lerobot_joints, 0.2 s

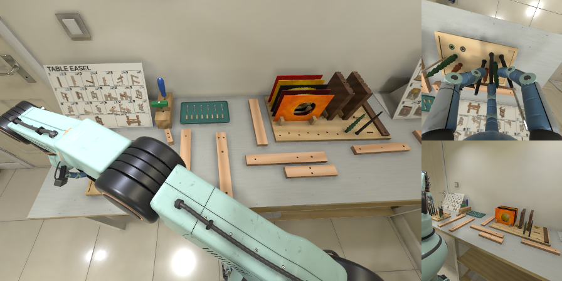R joints -66 63 40 -6 76 -9, 274 635 174, 0 0 -100, 23 97 0, 25, tips 0 -21 147, 18 10 147, -18 10 146. Torso joints 302. Base. Camera 40 213 742, 54 3 -84, 5 -100 0
{"j1.pos": -66.2, "j2.pos": 62.5, "j3.pos": 39.5, "j4.pos": -5.7, "j5.pos": 75.8, "j6.pos": -9.5, "grip.pos": 18, "thumb_x.pos": 0.0, "thumb_y.pos": -20.6, "thumb_z.pos": 146.7, "index_x.pos": 18.0, "index_y.pos": 10.1, "index_z.pos": 146.9, "middle_x.pos": -17.7, "middle_y.pos": 10.2, "middle_z.pos": 146.1, "t1.pos": 302.5, "forward.pos": 0.0, "left.pos": 0.0, "turn_left.pos": 0.0}

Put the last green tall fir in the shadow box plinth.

{"j1.pos": -66.0, "j2.pos": 61.8, "j3.pos": 39.0, "j4.pos": -5.6, "j5.pos": 77.0, "j6.pos": -9.8, "grip.pos": 18, "thumb_x.pos": 0.0, "thumb_y.pos": -20.5, "thumb_z.pos": 146.8, "index_x.pos": 17.9, "index_y.pos": 9.9, "index_z.pos": 146.9, "middle_x.pos": -18.6, "middle_y.pos": 10.8, "middle_z.pos": 146.2, "t1.pos": 302.5, "forward.pos": 0.0, "left.pos": 0.2, "turn_left.pos": 0.0}
